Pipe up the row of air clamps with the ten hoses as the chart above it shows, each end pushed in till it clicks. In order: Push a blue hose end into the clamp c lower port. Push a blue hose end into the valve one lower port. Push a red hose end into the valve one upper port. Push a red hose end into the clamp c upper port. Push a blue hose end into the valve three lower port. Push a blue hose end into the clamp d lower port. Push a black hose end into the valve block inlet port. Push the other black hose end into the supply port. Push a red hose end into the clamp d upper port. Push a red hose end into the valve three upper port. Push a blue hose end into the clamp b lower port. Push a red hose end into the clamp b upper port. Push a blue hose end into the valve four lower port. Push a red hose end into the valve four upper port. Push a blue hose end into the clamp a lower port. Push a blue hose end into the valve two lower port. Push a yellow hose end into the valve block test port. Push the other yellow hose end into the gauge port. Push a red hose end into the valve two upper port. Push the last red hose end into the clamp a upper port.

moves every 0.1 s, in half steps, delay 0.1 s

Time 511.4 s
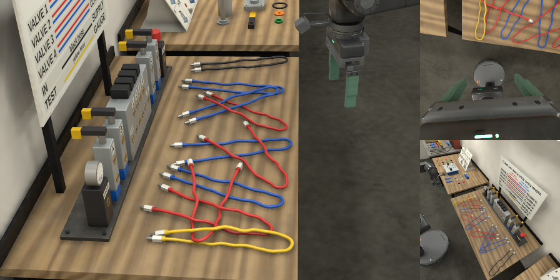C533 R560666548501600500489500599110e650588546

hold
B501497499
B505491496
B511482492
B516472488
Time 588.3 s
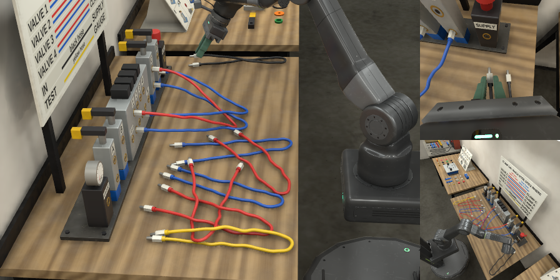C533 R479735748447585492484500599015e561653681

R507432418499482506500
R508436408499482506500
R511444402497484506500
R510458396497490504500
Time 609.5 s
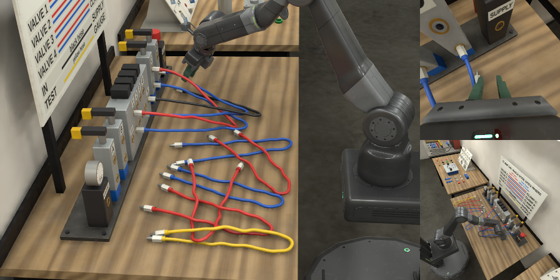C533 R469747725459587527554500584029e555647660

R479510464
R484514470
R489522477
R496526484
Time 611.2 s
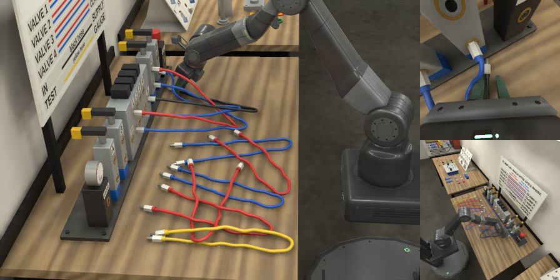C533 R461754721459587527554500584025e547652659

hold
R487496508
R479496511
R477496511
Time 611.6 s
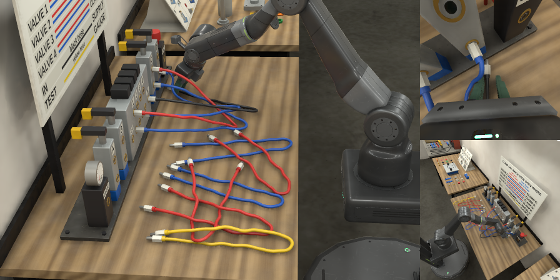C533 R460754721459587527554500584026e546653659

R481496511
R485498510
hold
R493496507
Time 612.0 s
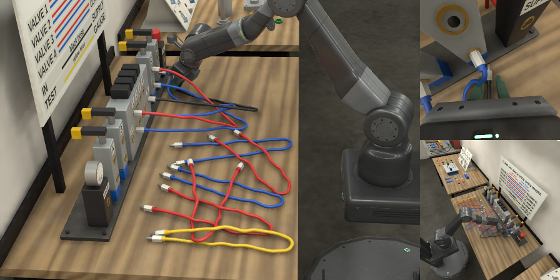C533 R458754722459587527554500584026e545654660

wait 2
R491498505500502502474
R489498506
R499494506
R511488507
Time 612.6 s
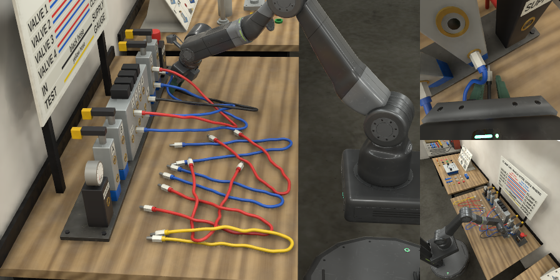C533 R458754722459587526554500584025e545654660

R528476510
R536464515
R537454521
R530448524
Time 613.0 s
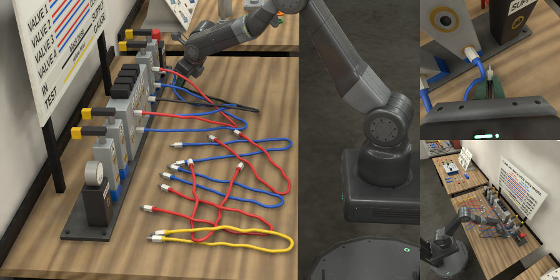C533 R464750724459587527554500584013e551650660

R517454524
R512472515
R507486505
R504490501
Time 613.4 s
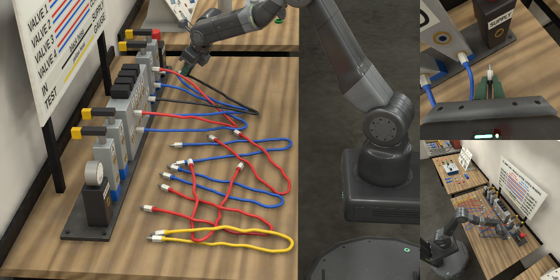C533 R467743728458587527555500584013e554647660

hold
hold
R502488502500498500500
R503474504500496500500
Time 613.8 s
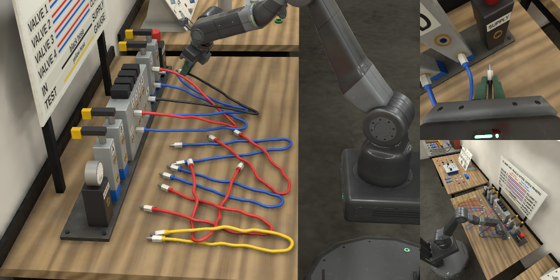C533 R467742728458587527554500584013e555647660

R503458510500492500500
R504444514500488500500
R505428522500482500500
R508420529500476500500
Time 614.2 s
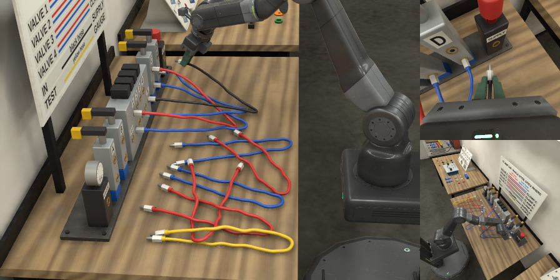C533 R468733731457587524548500588013e557646661

R509444539500468500500
R506484546500460498500
R502532542500464498500
R498562533500472500500
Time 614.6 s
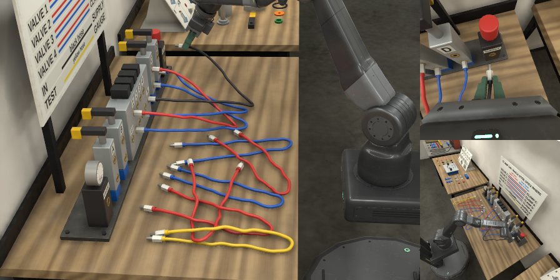C533 R469725740453587513525500597013e559647666

R487562524500482500500
R478546519500488500500
R477524511
R482510504
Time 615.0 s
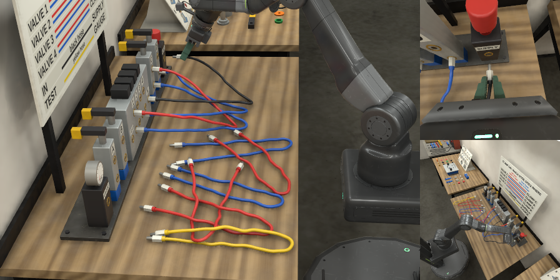C533 R465738745452587506513500599013e552656676

R490502499
R496498499
hold
hold
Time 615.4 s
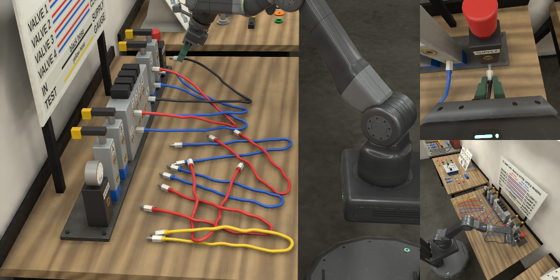C533 R463738746452587506513500599013e551657676

hold
R494498499
R488498500502498502500
R486498500
R488496500
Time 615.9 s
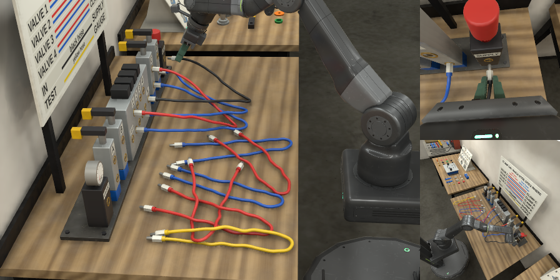C533 R461738746451587507512499599013e550658676

R488498500
R486502500
R484502502
R484498502
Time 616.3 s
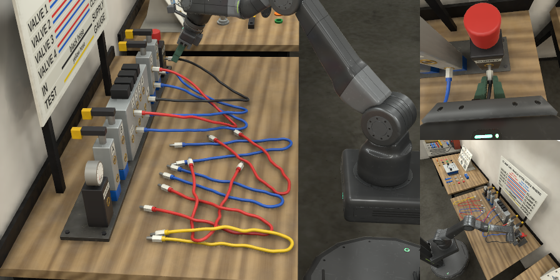C533 R458739746451587506512500599013e548660677

R480498503
R476498501
R476498501
R478500503
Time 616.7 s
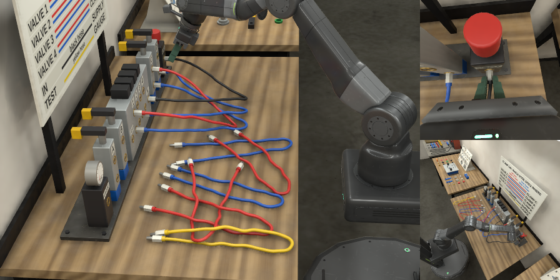C533 R455739747453588506512500599013e545663678

R482500502
R482500502
hold
hold
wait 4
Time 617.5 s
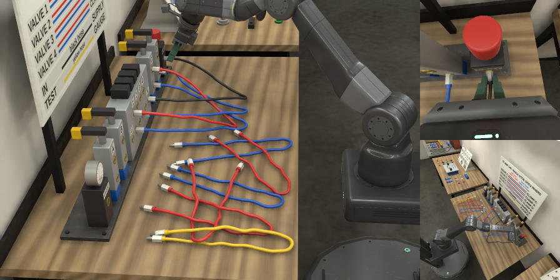C533 R455738747453588506512500599013e545664678

hold
R492498499
R501498496
R503498496
R501498496501500504514
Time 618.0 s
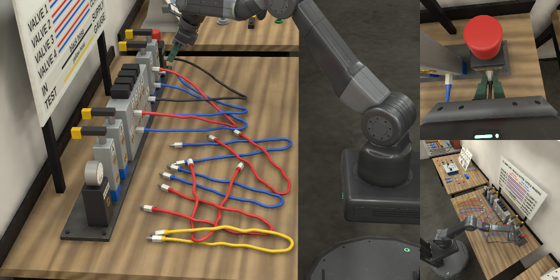C533 R455739747452587507512499599013e545662678

R501498496500500502512
hold
hold
hold
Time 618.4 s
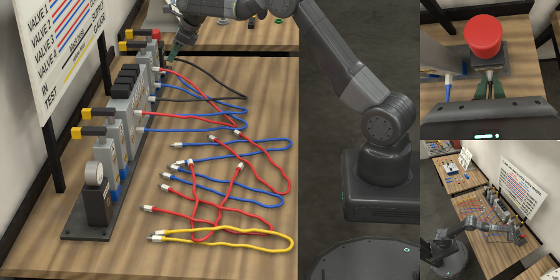C533 R455739746451587507513499599025e546662677

hold
R504494497
R508484497
R516470496
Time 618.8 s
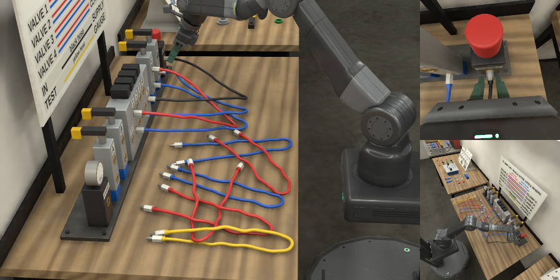C533 R456738746451587507512499599025e547661677

R525452491
R532440482500502500500
R535438457500506500500
R535442433500510500500
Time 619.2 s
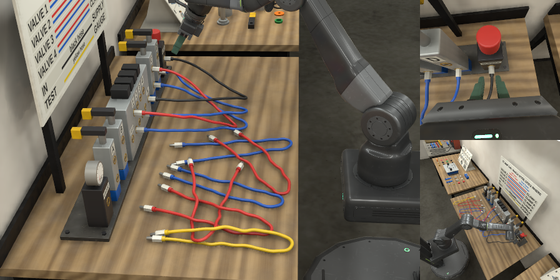C533 R462727742451587508515499599025e554653672

R535448413500512500500
R538456404500514498500
R539468402500516498500
R539480402500516500500
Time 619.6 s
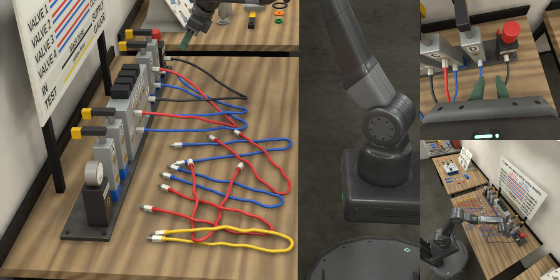C533 R469717723452587513525499597025e565640657

R541492400500516500500
R543500397498514500500
R544502395498514500500
R546500395500516498500
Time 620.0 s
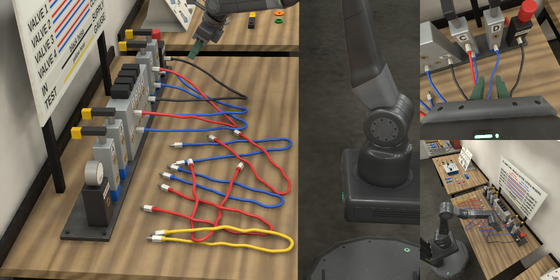C533 R478717701453587518536500593025e578632643

R546500393500516498500
R544502391500516500500
R542502391500516500500
R542502391498516500500
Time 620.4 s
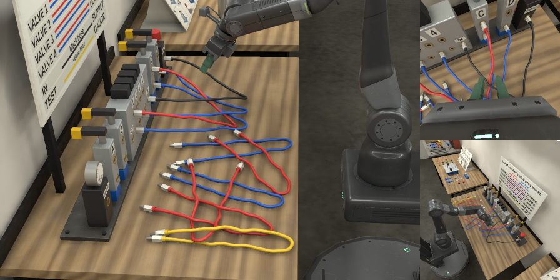C533 R487717681456587523546499589025e588629635

R544500391498516500500
R544500389498516500500
R544502389500516500500
R544504391500516500500
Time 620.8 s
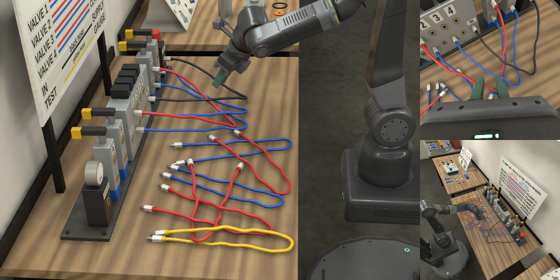C533 R497718654459586529557499582025e603627629

R542502393498516498500
R538498396498514498500
R539496398498514500500
R541498400498516500500
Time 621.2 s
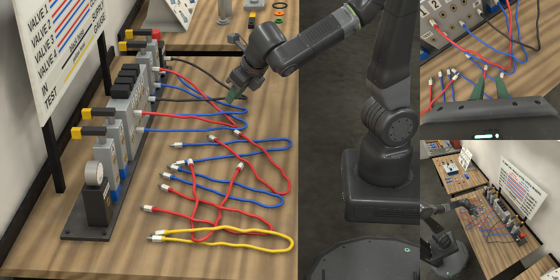C533 R506717632462586534566499575025e609626629

R539504400498516498500
R537512400498516498500
R537524402498516498500
R535536402498516498500
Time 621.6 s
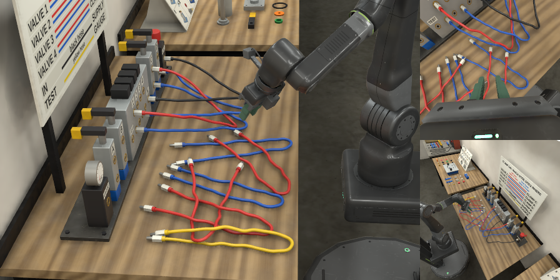C533 R514719614466586537573500568025e608627628

R530550409498514498500
R527560420498512498500
R525560434498510498500
R521552447498508498500
